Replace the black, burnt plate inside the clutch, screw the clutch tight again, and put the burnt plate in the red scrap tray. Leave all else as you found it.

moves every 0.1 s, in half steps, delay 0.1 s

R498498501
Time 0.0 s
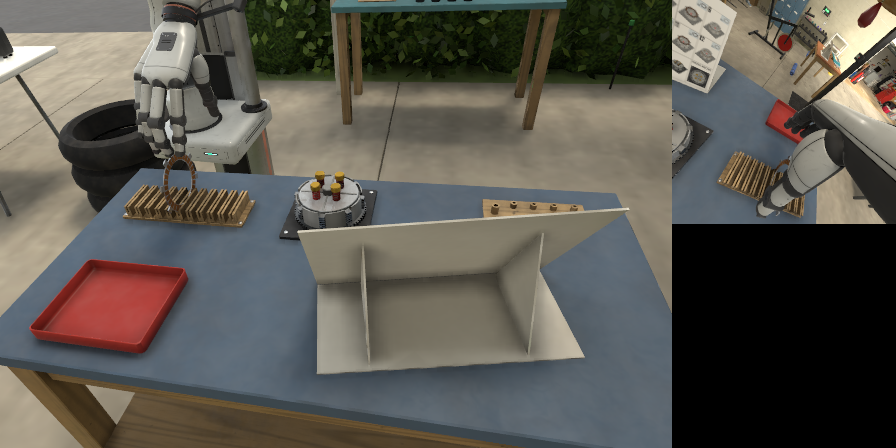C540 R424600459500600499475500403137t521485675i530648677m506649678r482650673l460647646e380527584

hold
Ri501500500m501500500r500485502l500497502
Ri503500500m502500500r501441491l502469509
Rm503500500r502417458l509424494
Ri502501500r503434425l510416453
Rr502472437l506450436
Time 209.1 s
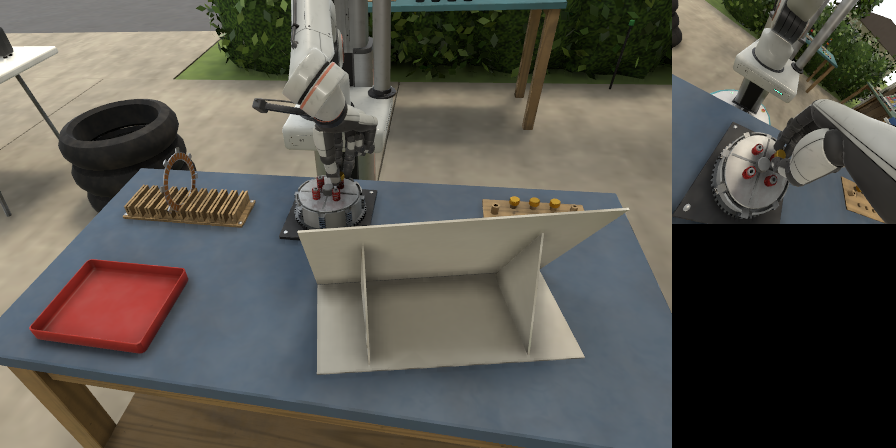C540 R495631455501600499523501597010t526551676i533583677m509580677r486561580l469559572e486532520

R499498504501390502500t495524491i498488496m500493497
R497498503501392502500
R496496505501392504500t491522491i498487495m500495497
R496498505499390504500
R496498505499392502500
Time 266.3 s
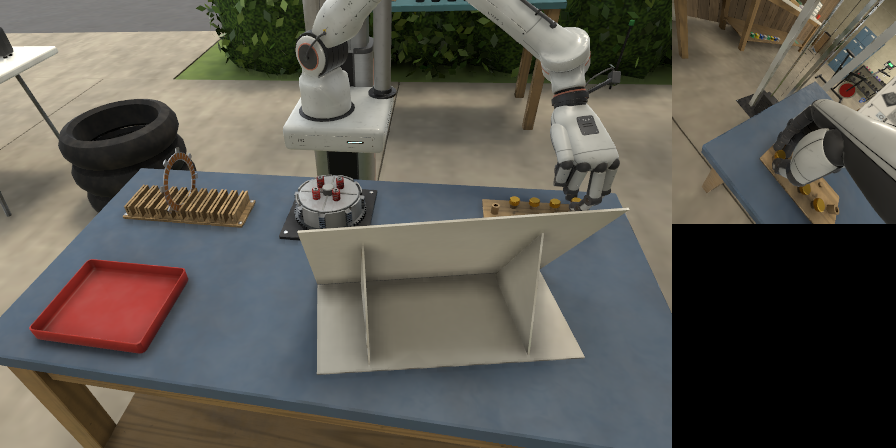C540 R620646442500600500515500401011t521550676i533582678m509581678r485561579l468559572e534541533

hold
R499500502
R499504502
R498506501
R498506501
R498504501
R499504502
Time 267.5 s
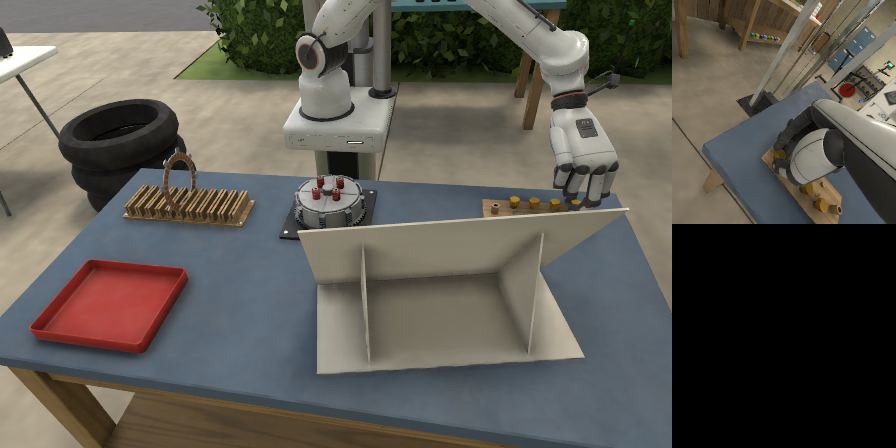C540 R620648442500600499514499401011t521550676i533582678m509581678r485561579l468559572e535542533

hold
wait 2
Rt500506498i500497499m500497499
Rt500499500i500499500m500499500
Ri500501500m500501500
Rt500499500i499502500m500502500
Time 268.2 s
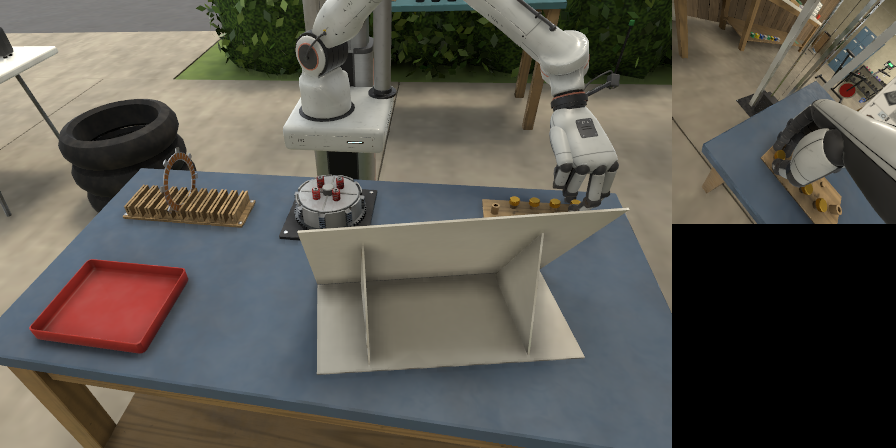C540 R620648442500600499515499401013t521548676i534583678m509581678r485561579l468559572e535542533

Rt500499500i500503500m500503500
Rt500498500i500503500m500503500
Rt500497500i500503500m500503500
Rt500499500m500503500r500499502l500499502
Rr500500505
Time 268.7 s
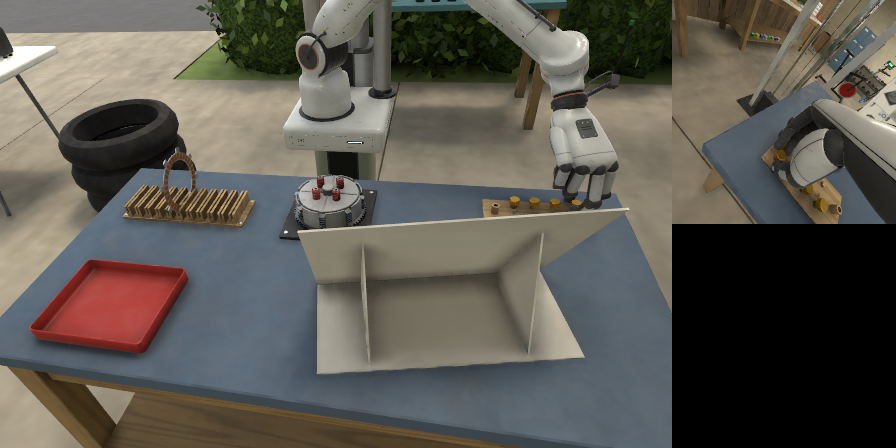C540 R620648442500600500515500401020t521545676i533587678m509586678r485561579l468559572e535542533

Rr500499506l501499506
R499490502r501495507l502496506
R499478502r500497508l502498507
R499470502r500499506l501499506
R498468501r500500503
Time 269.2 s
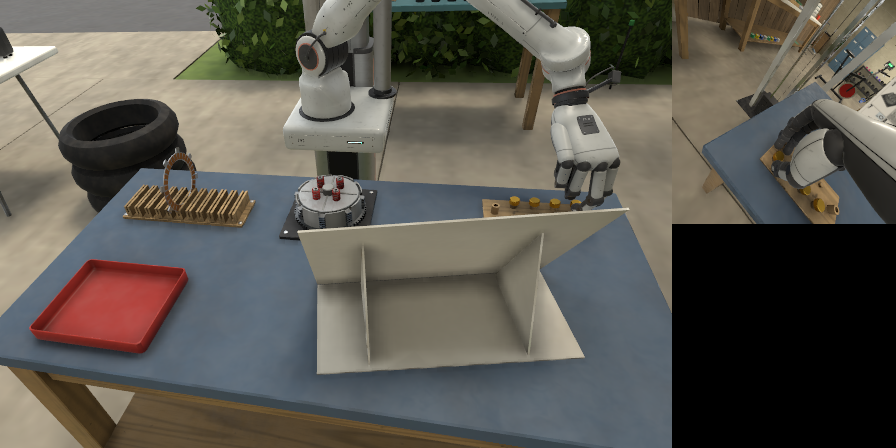C540 R620645442501600499515499401021t521546676i533588678m509587678r486557590l470555581e534541533

R498476501r500500502
Rl501500501
R498496501r500500501
hold
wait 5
R485488502t500499500m500501500
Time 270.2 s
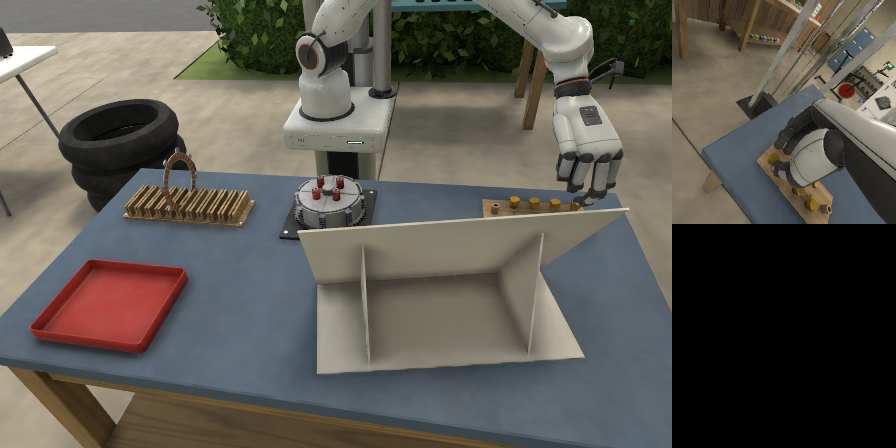C540 R620641442500600500515499401021t521546676i533588678m509587678r486557593l470555584e533540534

R468480503500498500500
R444476506500496500500
R426480509500492500500
R407482509500490500500
R396484510502490501500
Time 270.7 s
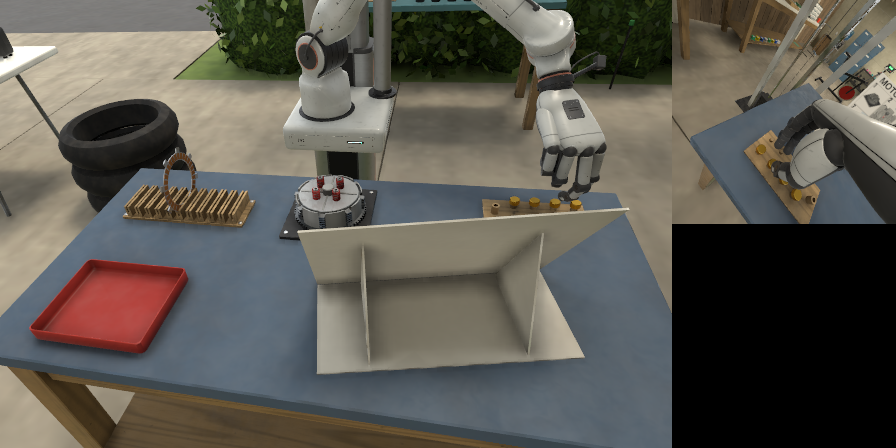C540 R607637443500600499519499402022t521545676i533588678m509588678r486557593l470555584e522530539

R392482511502488501500
R392482511502488501500
R392482513502488501500
R392482511502490501500
R392482511501490502500
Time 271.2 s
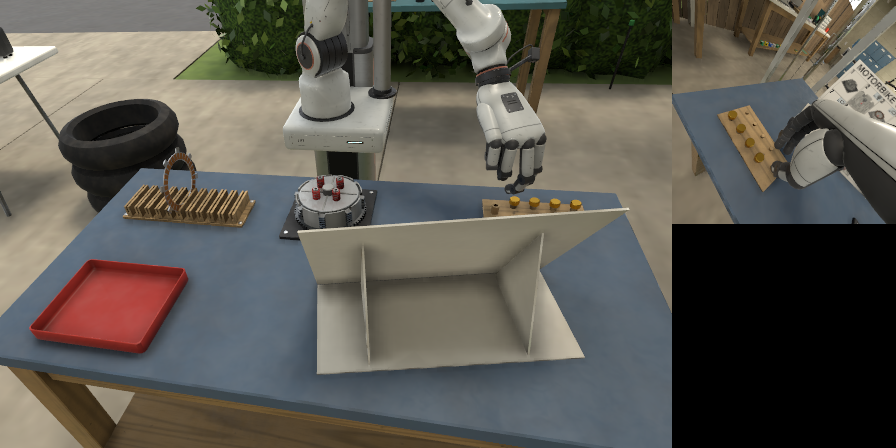C540 R581633446501600499529499404022t521545676i533588678m509588678r486557593l470555584e506522547

R394482512501488502500
R394482512502488501500
R393482509502488501500
R396484510502488501500
R396482510502490501500
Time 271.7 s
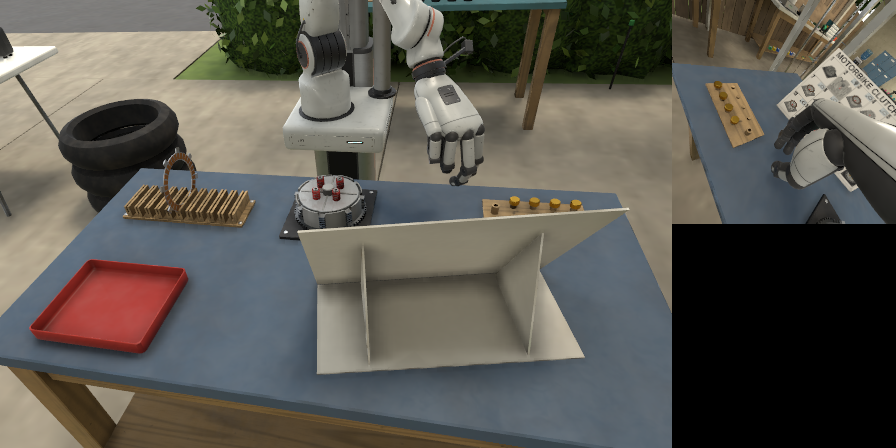C540 R552629449501600499539498408022t521545676i533588678m509588678r486557593l470555584e491516560

R396482510502490501500
R397482508501488502500
R396484510503488503500
R395486510504488501500
R393488509502488501500
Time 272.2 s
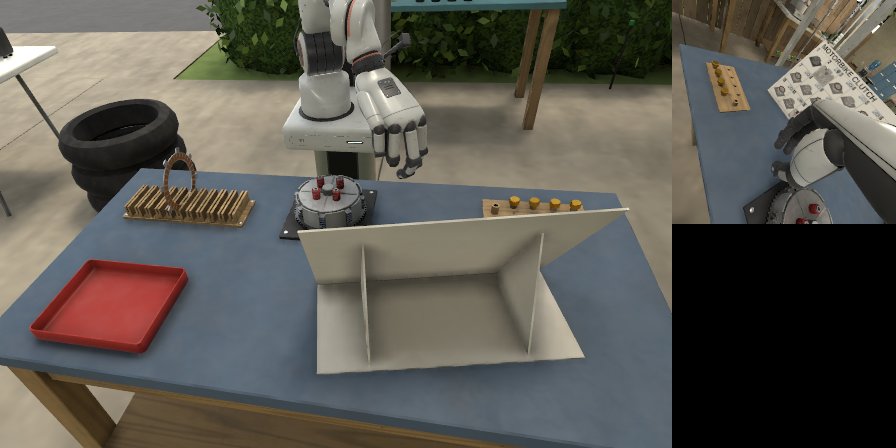C540 R524624453500600499549499413022t521545676i533588678m509588678r486557593l470555584e485515571

R395492510502490501500
R403498510502494501500
R418504508
R444514506
R470524501
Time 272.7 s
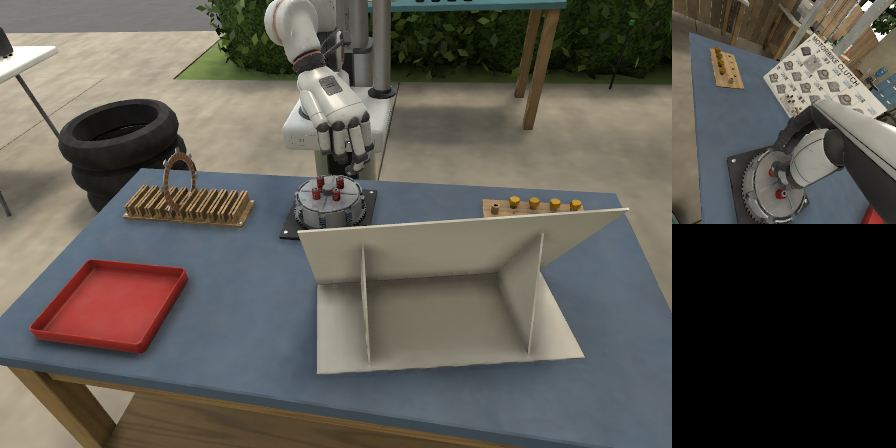C540 R498623456501600498555498416022t521545676i533588678m509588678r486557593l470555584e485515574

R489520501
R496510501
hold
hold
R499512502
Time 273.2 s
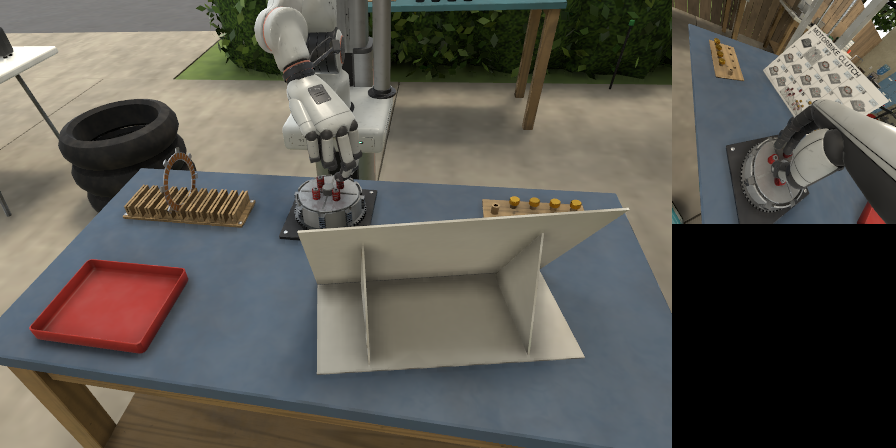C540 R494627456501600499555499416022t521545676i533588678m509588678r486557593l470555584e485515572

R499526502
R499532502
R498528501500498500500
R498518501
hold
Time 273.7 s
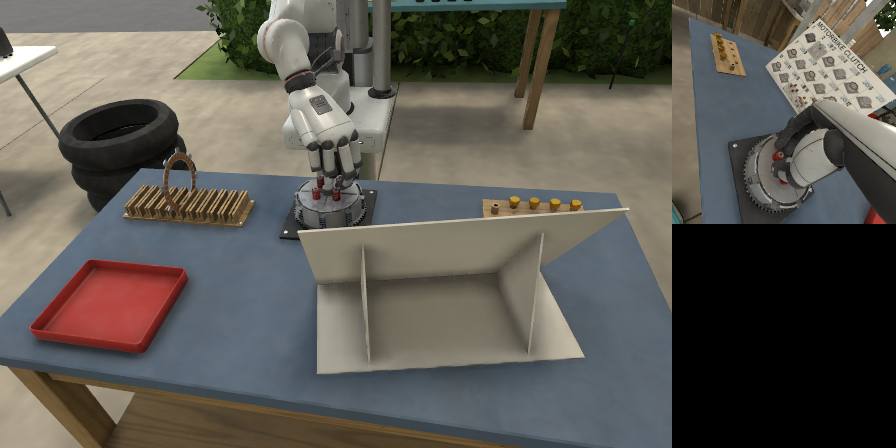C540 R494633456500600500555500417022t521545676i533588678m509588678r486557593l470555584e484515568

hold
Rt500503500i500496500m500497500
Rt500505500i500494500m500495500
Ri500494500m500495500
Rt500504500i500494500m500495500
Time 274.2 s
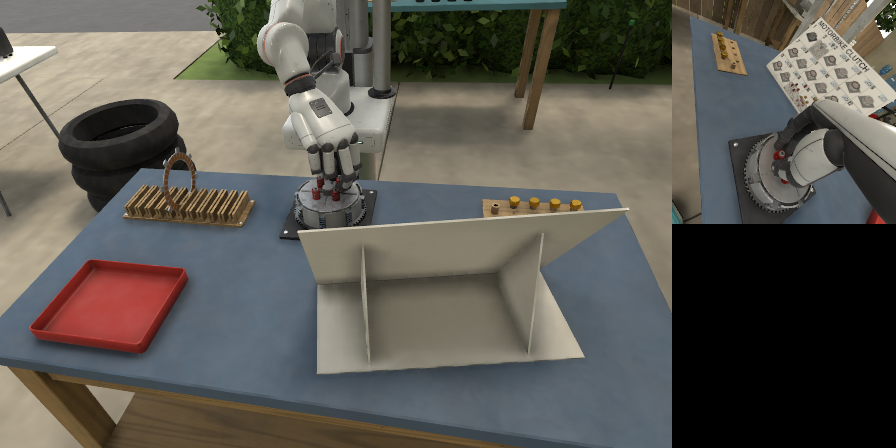C540 R494634456500600500556499417016t521547676i533584679m509585678r486557593l470555584e484515567

Rt500504500i500499499m500494500
Rt501500500i500497499m500499499
Rt501504498i499495498m500498498r500500499l500500499
Rt501509497i499493498m500496497r500500496l500501497
Rl501501496
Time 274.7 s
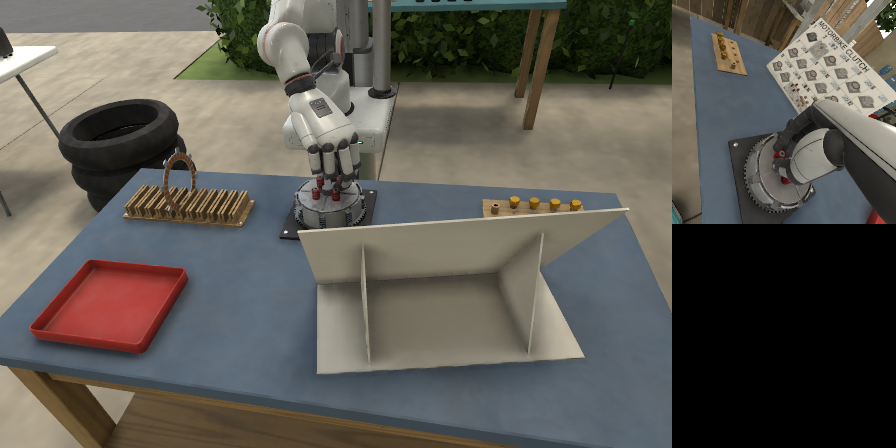C540 R494634456500600500556499417010t521550676i534581678m509582678r486557593l470555584e484515567

Rt501507498r500500496l501501496
Rr500500496l501501496
Rr500501496
Rr500501496l500501497
Rr500501496l500501497
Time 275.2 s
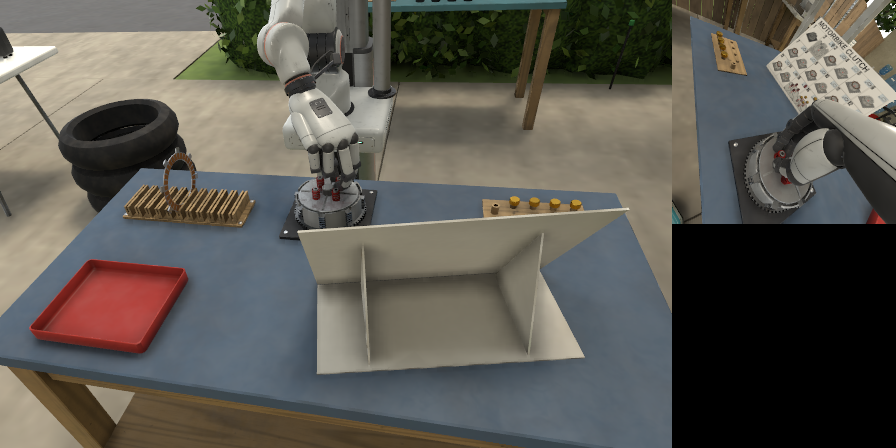C540 R494634456500600500556499417008t521551676i534580678m509581677r486558586l470557577e484515567

hold
Rr500501496l500501497
R499496502
R501492502
R501484502r499502499l500501499
